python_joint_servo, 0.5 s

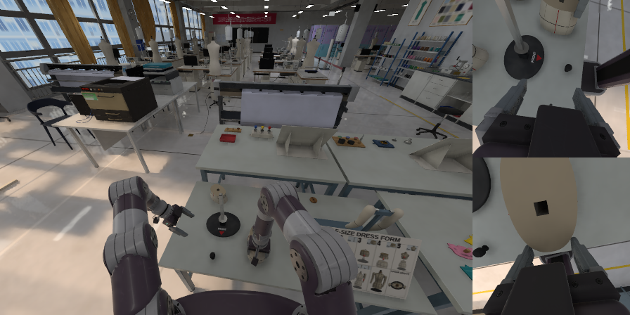R joints -18 39 47 91 -4 3 30, 359 -94 109, 1 0 -100, -15 -99 0, 76. L joints 28 69 0 86 -140 -58 26, 455 265 186, -4 -64 -77, -100 7 0, 94. Torso joints 778. Base. Camera 29 4 967, 79 2 -61, 3 -100 0
right.servo_j([-0.307, 0.682, 0.813, 1.592, -0.064, 0.044, 0.520])
right.gripper.move(0.076)
left.servo_j([0.497, 1.196, -0.005, 1.494, -2.443, -1.005, 0.457])
left.gripper.move(0.094)
torso.move(0.778)
base.move(0.000, 0.000, 0.000)

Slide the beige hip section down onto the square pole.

right.servo_j([-0.267, 0.646, 0.875, 1.572, 0.026, 0.045, 0.124])
right.gripper.move(0.069)
left.servo_j([0.497, 1.202, -0.026, 1.508, -2.443, -1.005, 0.457])
torso.move(0.776)
